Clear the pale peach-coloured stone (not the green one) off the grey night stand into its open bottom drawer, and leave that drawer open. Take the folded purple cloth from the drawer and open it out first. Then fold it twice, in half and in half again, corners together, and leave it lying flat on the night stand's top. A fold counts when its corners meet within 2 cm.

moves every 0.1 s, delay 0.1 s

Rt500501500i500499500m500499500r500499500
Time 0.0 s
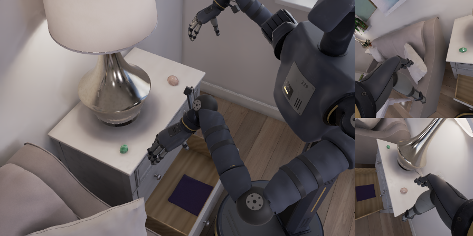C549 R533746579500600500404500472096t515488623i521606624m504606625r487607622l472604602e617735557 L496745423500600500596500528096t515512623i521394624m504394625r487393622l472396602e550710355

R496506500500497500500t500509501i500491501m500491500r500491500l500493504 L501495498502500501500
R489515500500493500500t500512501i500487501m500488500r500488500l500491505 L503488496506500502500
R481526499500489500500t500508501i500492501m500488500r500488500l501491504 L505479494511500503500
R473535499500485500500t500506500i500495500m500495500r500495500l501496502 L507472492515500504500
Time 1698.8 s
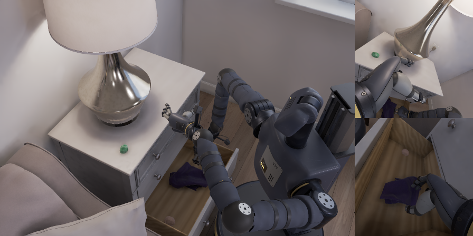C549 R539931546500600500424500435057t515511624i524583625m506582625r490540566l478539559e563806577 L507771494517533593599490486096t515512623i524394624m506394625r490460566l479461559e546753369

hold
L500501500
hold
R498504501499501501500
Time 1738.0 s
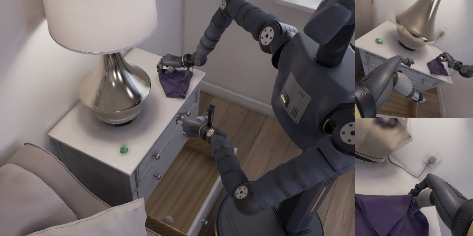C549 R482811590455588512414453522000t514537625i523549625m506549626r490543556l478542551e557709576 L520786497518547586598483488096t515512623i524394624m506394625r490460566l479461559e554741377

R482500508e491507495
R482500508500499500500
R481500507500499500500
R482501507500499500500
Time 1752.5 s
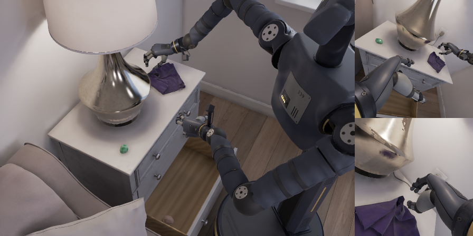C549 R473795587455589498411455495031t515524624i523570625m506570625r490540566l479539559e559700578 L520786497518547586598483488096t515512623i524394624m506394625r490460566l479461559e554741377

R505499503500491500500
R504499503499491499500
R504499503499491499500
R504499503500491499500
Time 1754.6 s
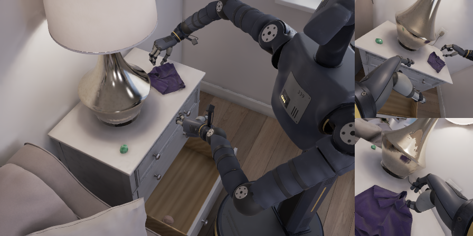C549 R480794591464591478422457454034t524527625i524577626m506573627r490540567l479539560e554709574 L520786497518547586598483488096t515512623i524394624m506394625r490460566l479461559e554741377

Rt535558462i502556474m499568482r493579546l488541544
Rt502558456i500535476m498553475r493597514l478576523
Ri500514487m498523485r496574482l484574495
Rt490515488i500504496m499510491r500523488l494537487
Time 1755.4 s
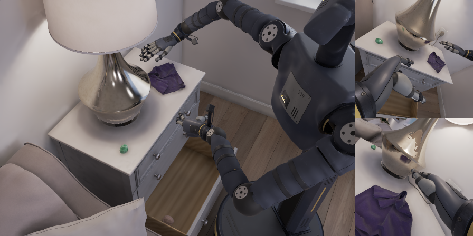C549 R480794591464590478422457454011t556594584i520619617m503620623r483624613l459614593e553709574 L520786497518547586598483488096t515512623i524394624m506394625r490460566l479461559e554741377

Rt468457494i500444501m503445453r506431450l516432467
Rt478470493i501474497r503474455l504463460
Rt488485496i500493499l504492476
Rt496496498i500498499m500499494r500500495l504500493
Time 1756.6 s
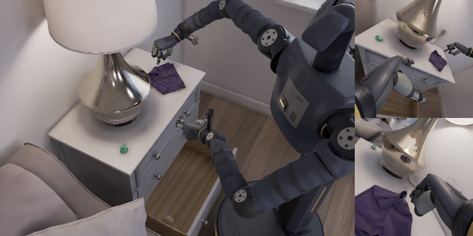C549 R480794591464591478422458454000t521544580i517547624m506544574r490540566l478539559e556709576 L520792497518547586598483488096t515512623i524394624m506394625r490460566l479461559e554746377

Re510504506 L500519500e500520500
Re511505505 L500519500e500520500
Re511507505 L500520500e500520500
Re511508504 L500520500e500520500
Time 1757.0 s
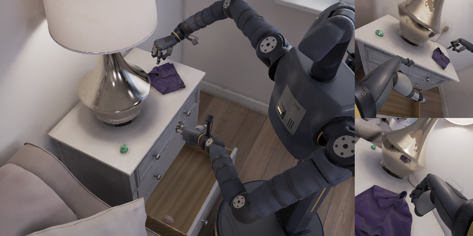C549 R480794591464591478422458454000t521544580i517547624m506544574r490540566l478539559e561711578 L520800497518547586598483488096t515512623i524394624m506394625r490460566l479461559e554755377

Re511508504 L501519500e500519500
Re510508503 L501517499e499518499
R500500500e508508502 L500515499e499516499
Re507508502 L500513500e500514500
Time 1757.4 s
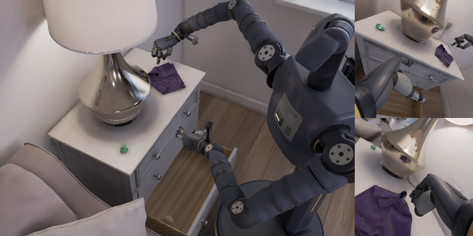C549 R480794591464591478422458454000t521544580i517547624m506544574r490540566l478539559e566714580 L520809497518547586598483488096t515512623i524394624m506394625r490460566l479461559e554763377

Re505506501 L500510500e500511501
L500508500e500508500
L500505500
hold
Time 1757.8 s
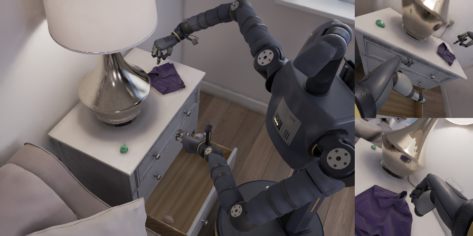C549 R480794592464591478422458454000t521544580i517547624m506544574r490540566l478539559e568717581 L520813497518547586598483488096t515512623i524394624m506394625r490460566l479461559e554768377

hold
hold
R506510498499502502500
R512519496498504504500
R515524496498505505500
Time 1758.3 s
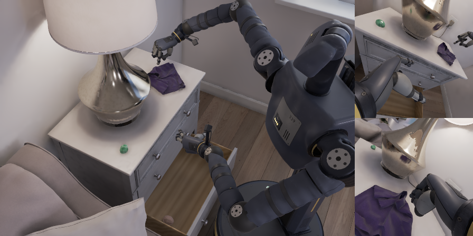C549 R481796591462590477422456455000t521544580i517547624m506544574r490540566l478539559e568717581 L520813497518547586598483488096t515512623i524394624m506394625r490460566l479461559e554769377

R515525496499505505500
R510523497499504503500
R504520498
R501519499
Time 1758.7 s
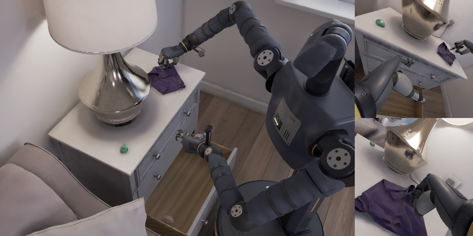C549 R486806590455587478422450462000t521544580i517547624m506544574r490540566l478539559e567719581 L520813497518547586598483488096t515512623i524394624m506394625r490460566l479461559e554769377

R501518500
R500516499
R498514497
R495508493
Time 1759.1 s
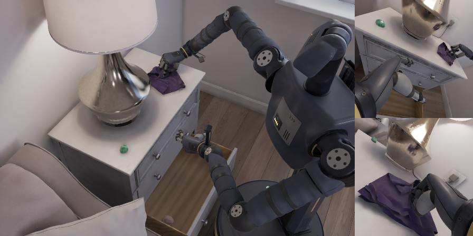C549 R487814589455587478422450462000t521544580i517547624m506544574r490540566l478539559e562724579 L520813497518547586598483488096t515512623i524394624m506394625r490460566l479461559e554769377

R492503489
R490503487
R489502487i500502501
R490502487
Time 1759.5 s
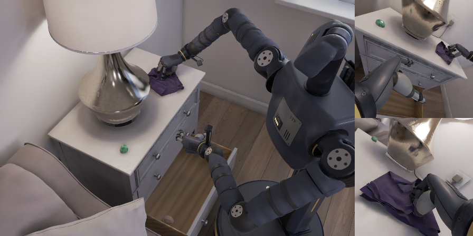C549 R484815586455587478422450462000t521544580i517546624m506544574r490540566l478539559e561725579 L520813497518547586598484488096t515512623i524394624m506394625r490460566l479461559e554769377

R491501488i500502501
R491499487
R490498487i499501500
R490497488
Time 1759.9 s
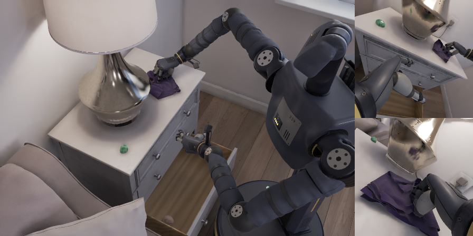C549 R480815580455587478422450462000t521544580i517548625m506544574r490540566l478539559e561725579 L520813497518547586598483488096t515512623i524394624m506394625r490460566l479461559e554769377

R491496489
R492495488
R492496488i500502501
R491498488
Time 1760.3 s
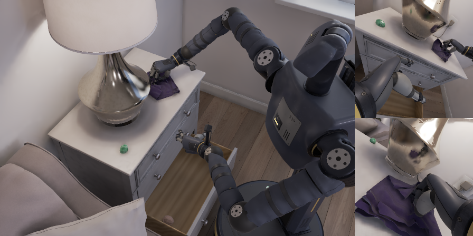C549 R475814575455587478422450462000t521544580i517546624m506544574r490540566l478539559e561725579 L520813497518547586598483488096t515512623i524394624m506394625r490460566l479461559e554769377

R491500488i500501500
R492502488
R492503488
R493503487
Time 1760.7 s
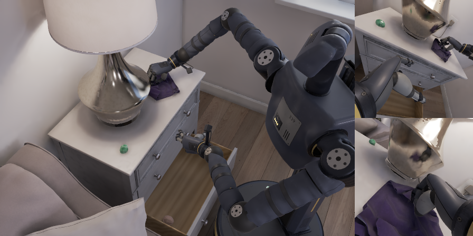C549 R472814570455587478422450462000t521544580i517547624m506544574r490540566l478539559e560725578 L520813497518547586598483488096t515512623i524394624m506394625r490460566l479461559e554769377

R493503488
R495498490
R498491492
R502484497
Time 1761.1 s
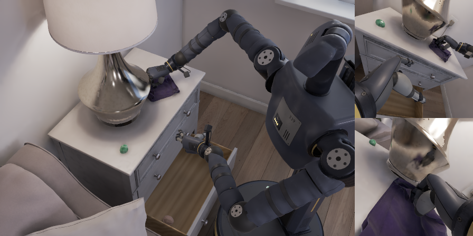C549 R469815565455587478422450462000t521544580i517547624m506544574r490540566l478539559e558726578 L520813497518547586598483488096t515512623i524394624m506394625r490460566l479461559e554769377

R504479500
R504479502
R503483501
R502491500
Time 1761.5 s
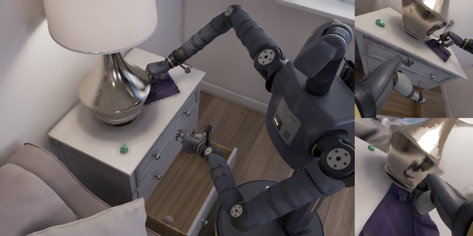C549 R470807564455587478422450462000t521544580i517548624m506544574r490540566l478539559e563721580 L520813497518547586598483488096t515512623i524394624m506394625r490460566l479461559e554769377

hold
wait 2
R500500500
hold
R501499501
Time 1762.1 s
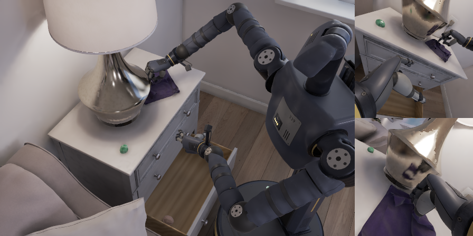C549 R470804565455587478422450462000t521544580i517548624m506544574r490540566l478539559e565720580 L520813497518547586598483488096t515512623i524394624m506394625r490460566l479461559e554769377

R505496507
R509492514
R512489519501500499500e513493504
R514488521e516493504
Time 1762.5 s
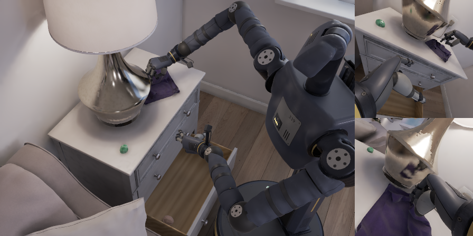C549 R473802569455587478422451462000t521544580i517548624m506544574r490540566l478539559e567719580 L520813497518547586598483488096t515512623i524394624m506394625r490460566l479461559e554769377

R514488521
R514488521500500499500
R514489521
R513489521500500499500
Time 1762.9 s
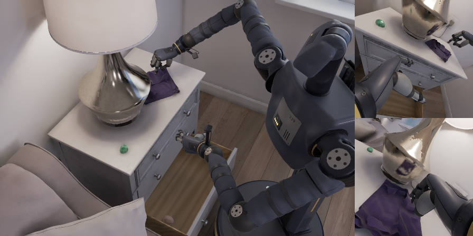C549 R479797578457588479421452461000t521544580i517548624m506544574r490540566l478539559e573715582 L520813497518547586598483488096t515512623i524394624m506394625r490460566l479461559e554769377

R511490517
R508492513501500499500
R504496507
R502499502500500500500
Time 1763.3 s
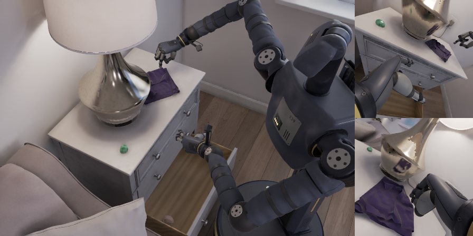C549 R483793585458588480421453461000t521544580i517548624m506544574r490540566l478539559e576712582 L520813497518547586598483488096t515512623i524394624m506394625r490460566l479461559e554769377

hold
hold
R506505493501502498500
R513511486501505496500
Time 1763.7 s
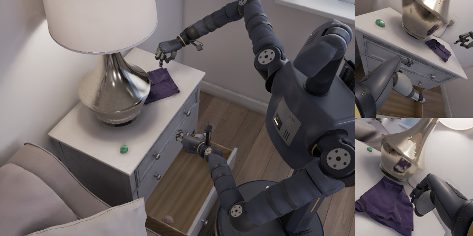C549 R484793585458588480420453462000t521544580i517548624m506544574r490540566l478539559e576712582 L520813497518547586598483488096t515512623i524394624m506394625r490460566l479461559e554769377

R518514481502507496500
R521516479502507495500
R521517478502507494500
R519518480502507495500
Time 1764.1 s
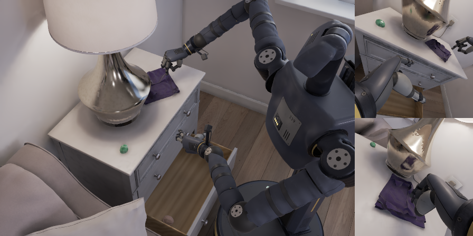C549 R492800577463592486414461469000t521544580i517548624m506544574r490540566l478539559e583709582 L520813497518547586598483488096t515512623i524394624m506394625r490460566l479461559e554769377

R514519485501505496500
R509519491501503497500
R504518496
R501517499
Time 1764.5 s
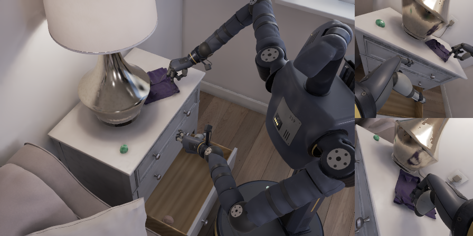C549 R498809571467594491410466474000t521544580i517548624m506544574r490540566l478539559e587712583 L520813497518547586598483488096t515512623i524394624m506394625r490460566l479461559e554769377

R500515500
R500512500
R500506500
R500502500
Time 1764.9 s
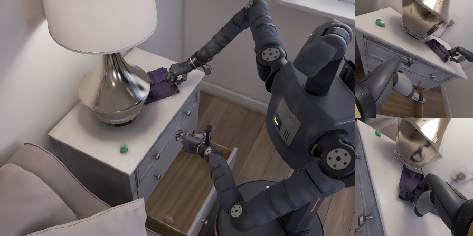C549 R498815571467594490410466474000t521544580i517548624m506544574r490540566l478539559e584716583 L520813497518547586598483488096t515512623i524394624m506394625r490460566l479461559e554769377

R500500500
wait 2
R500501500
R500502500
R500502500
R500502500
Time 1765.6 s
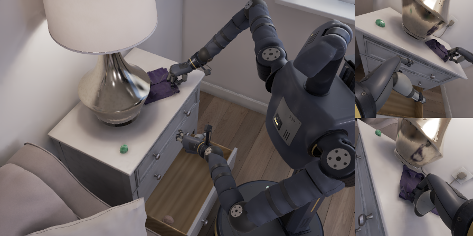C549 R498815571467594491410466474000t521544580i517547624m506544574r490540566l478539559e584717583 L520813497518547586598483488096t515512623i524394624m506394625r490460566l479461559e554769377

R500503500
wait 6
R502502503i500499500
R506502508i500498499
R509503512i500497498
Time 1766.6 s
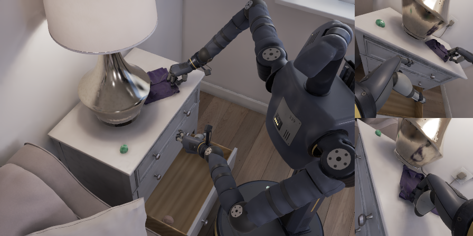C549 R498815572467594490410466474000t521544580i517548624m506544574r490540566l478539559e584717583 L520813497518547586598483488096t515512623i524394624m506394625r490460566l479461559e554769377

R510503513i501496498
R511503514i501496498 L500500500
R510503514i501494498
R510503513i501494498
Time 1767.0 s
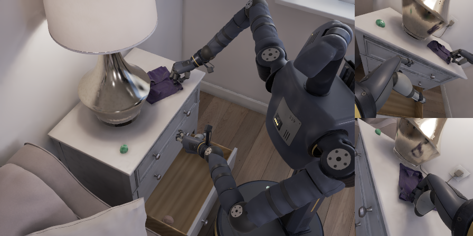C549 R502815577467594490410465474000t521544580i518546623m506544574r490540566l478539559e584715583 L520813497518547586598483488096t515512623i524394624m506394625r490460566l479461559e554769377

R510503514i501493497
R511503514i501494497
R511503514i501495498
R510503514
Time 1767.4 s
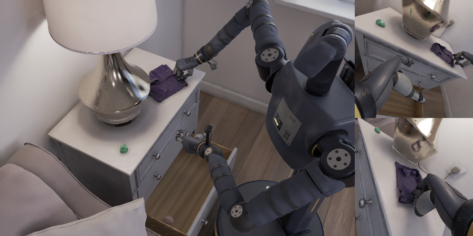C549 R506815582467594490410465474000t521544580i519541621m506544574r490540566l478539559e585714583 L520813497518547586598483488096t515512623i524394624m506394625r490460566l479461559e554769377

R510503513
R508503510
R504503506
Ri500498499
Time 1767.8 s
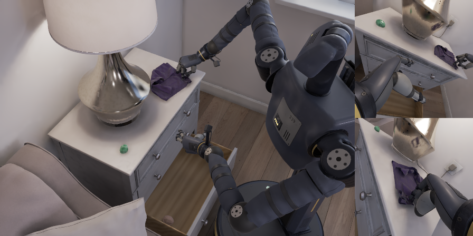C549 R509815587467594490410465474000t521544580i519540621m506544574r490540566l478539559e585713583 L520813497518547586598483488096t515512623i524394624m506394625r490460566l479461559e554769377

hold
Ri500499499
Ri500500499
Ri499501500
hold
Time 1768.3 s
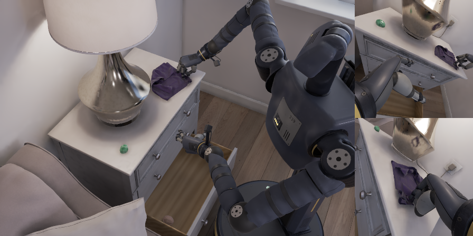C549 R510815587467594490410466474000t521544580i519540621m506544574r490540566l478539559e585713583 L520813497518547586598483488096t515512623i524394624m506394625r490460566l479461559e554769377

R501498500
R501490501
R498481500i499501501
R493477500500499501500i499505503
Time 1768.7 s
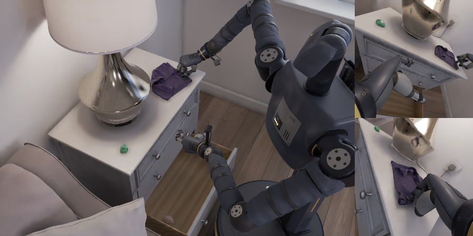C549 R510814588467594491410466474000t521544580i519541621m506544574r490540566l478539559e586712583 L520813497518547586598483488096t515512623i524394624m506394625r490460566l479461559e554769377

R486478500500498501500i499506503
R476481500499498502500
R470484501498497503500
R469484502499497503500
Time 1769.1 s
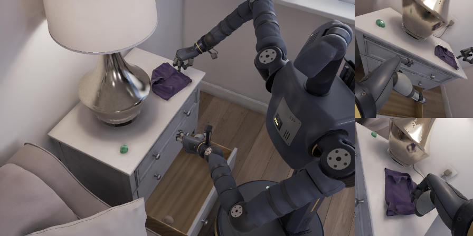C549 R503804588466593490411464472000t521544580i517547624m506544574r490540566l478539559e586708582 L520813497518547586598483488096t515512623i524394624m506394625r490460566l479461559e554769377

R470484501499497502500
R470484501499497503500
R473486501499498503500
R478489501500498502500
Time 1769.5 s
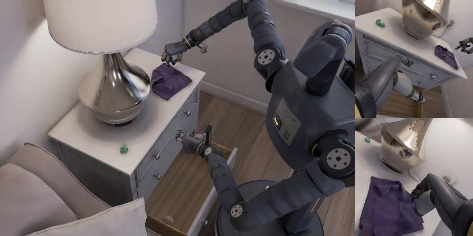C549 R490797588463592486414460469000t521544580i517547624m506544574r490540566l478539559e579709582 L520813497518547586598483488096t515512623i524394624m506394625r490460566l479461559e554769377

R486493500
hold
hold
hold
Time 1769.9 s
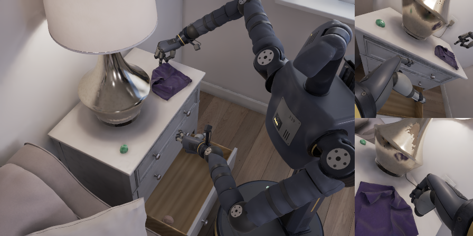C549 R483794589462591485415459467000t521544580i517547624m506544574r490540566l478539559e576710582 L520813497518547586598483488096t515512623i524394624m506394625r490460566l479461559e554769377

R507505494500499501500
R515510487500497501500
R520513483500496501500
R521515482499496500500
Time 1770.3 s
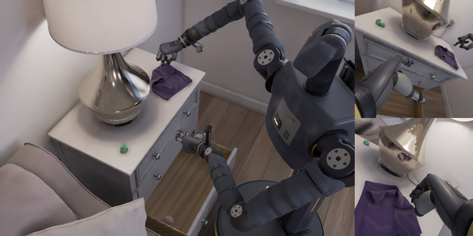C549 R486796586461591484416458465000t521544580i517547624m506544574r490540566l478539559e578710582 L520813497518547586598483488096t515512623i524394624m506394625r490460566l479461559e554769377

R520516483499497500500
R518517485500497501500
R512518490
R506519494500498500500
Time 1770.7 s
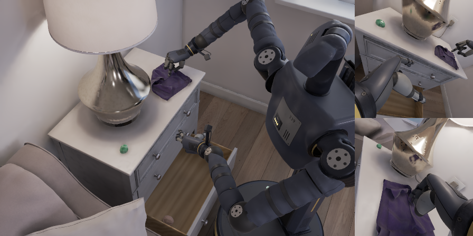C549 R495803579461590482418457461000t521544580i517547624m506544574r490540566l478539559e580711582 L520813497518547586598483488096t515512623i524394624m506394625r490460566l479461559e554769377

R502519498
R500518499
R499516499
R498514497
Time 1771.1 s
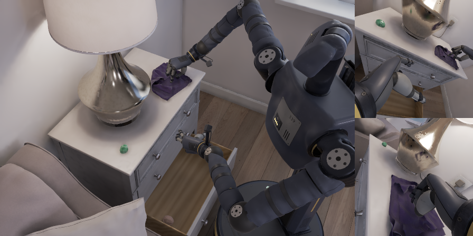C549 R496812577461590481419457460000t521544580i517547624m506544574r490540566l478539559e575715582 L520813497518547586598483488096t515512623i524394624m506394625r490460566l479461559e554769377

R496508494
R493502491
R492499490i500501500
R492498490
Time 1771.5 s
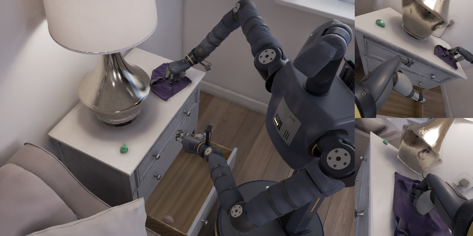C549 R495815575461590481419457460000t521544580i517547624m506544574r490540566l478539559e572717582 L520813497518547586598483488096t515512623i524394624m506394625r490460566l479461559e554769377

R492496490
R493494490i500499500
R493494491
R493494491i500499500
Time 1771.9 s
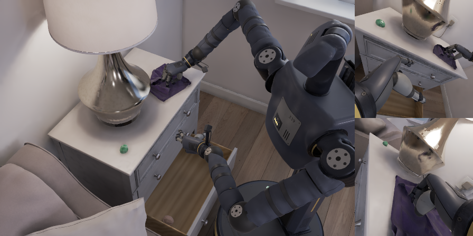C549 R491814570461590481419457460000t521544580i517548624m506544574r490540566l478539559e572717582 L520813497518547586598483488096t515512623i524394624m506394625r490460566l479461559e554769377

R493496490i500501500
R492497490
R492500489
R493502490i500502501
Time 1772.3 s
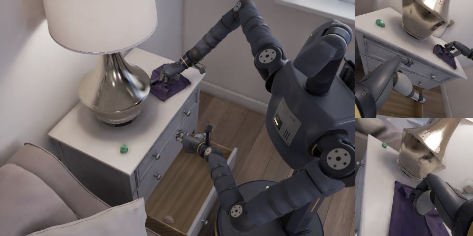C549 R488812566461590481419457460000t521544580i518546624m506544574r490540566l478539559e572717582 L520813497518547586598483488096t515512623i524394624m506394625r490460566l479461559e554769377

R493503491i500502501
R493504491
R493505490i499501500
R493505490
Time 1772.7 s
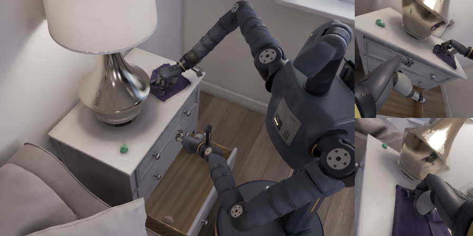C549 R484813562461590481419457460000t521544580i518547624m506544574r490540566l478539559e569719581 L520813497518547586598483488096t515512623i524394624m506394625r490460566l479461559e554769377

R495499493
R497491495
R501483498i500499500e513495504
R504479501i500500501e519493504
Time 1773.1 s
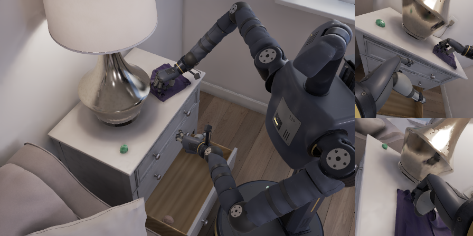C549 R482813558461590481419457460000t521544580i517548624m506544574r490540566l478539559e569719581 L520813497518547586598483488096t515512623i524394624m506394625r490460566l479461559e554769377

R504479501
R503482501
R502490501
hold
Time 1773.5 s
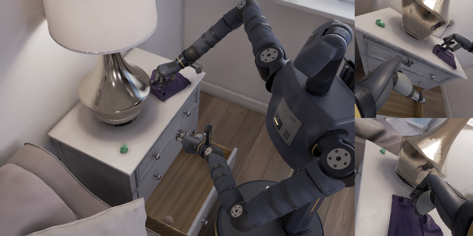C549 R483804559461590482419457460000t521544580i517547624m506544574r490540566l478539559e576716582 L520813497518547586598483488096t515512623i524394624m506394625r490460566l479461559e554769377

hold
R503500509500504499500
R507500518500508498500
R509500524500510498500
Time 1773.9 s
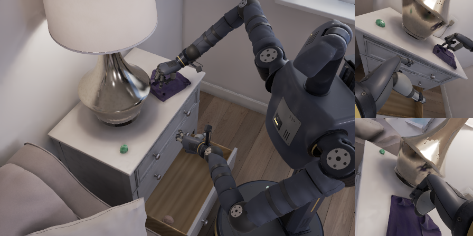C549 R484804561461591482418458462000t521544580i517547624m506544574r490540566l478539559e577715582 L520813497518547586598483488096t515512623i524394624m506394625r490460566l479461559e554769377

R509500526500511499500
R509500527501512499500
R510500527501512498500
R510501527500511498500
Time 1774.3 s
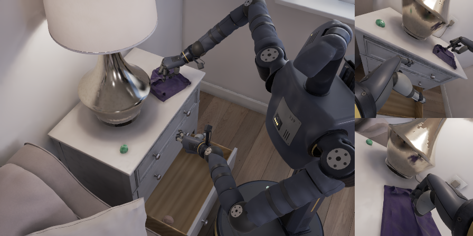C549 R488804572461592489412460476000t521544580i517547624m506544574r490540566l478539559e583714583 L520813497518547586598483488096t515512623i524394624m506394625r490460566l479461559e554769377

R509502525500510498500
R506509518501507498500
R503515509501504499500
R501518503
